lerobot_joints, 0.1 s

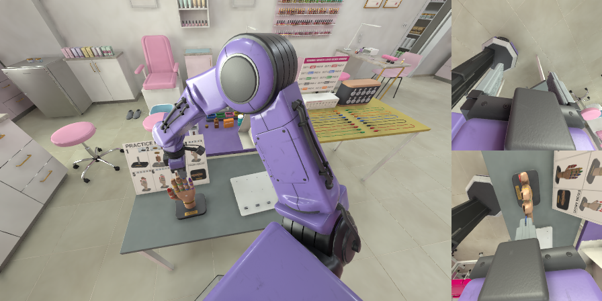R joints 147 0 12 103 5 -53 -31, 498 -171 300, -1 0 -100, 87 -49 0, 1. L joints 123 113 79 132 34 148 -122, 299 439 369, 0 0 -100, 99 12 0, 94. Torso joints 842. Head -42 45. Camera 111 -54 801, 53 -47 -71, -67 -74 0
{"right_j1.pos": 147.1, "right_j2.pos": -0.4, "right_j3.pos": 11.7, "right_j4.pos": 103.2, "right_j5.pos": 5.4, "right_j6.pos": -52.5, "right_j7.pos": -30.8, "right_grip.pos": 1, "left_j1.pos": 122.8, "left_j2.pos": 112.7, "left_j3.pos": 79.0, "left_j4.pos": 132.1, "left_j5.pos": 33.9, "left_j6.pos": 148.2, "left_j7.pos": -122.0, "left_grip.pos": 100, "t1.pos": 842.4, "pan.pos": -42.0, "tilt.pos": 45.0}

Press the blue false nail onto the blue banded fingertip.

{"right_j1.pos": 146.5, "right_j2.pos": -0.6, "right_j3.pos": 11.6, "right_j4.pos": 103.2, "right_j5.pos": 5.1, "right_j6.pos": -51.6, "right_j7.pos": -31.0, "right_grip.pos": 0, "left_j1.pos": 122.8, "left_j2.pos": 112.7, "left_j3.pos": 79.0, "left_j4.pos": 132.1, "left_j5.pos": 33.9, "left_j6.pos": 148.2, "left_j7.pos": -122.0, "left_grip.pos": 100, "t1.pos": 842.5, "pan.pos": -41.9, "tilt.pos": 45.0}
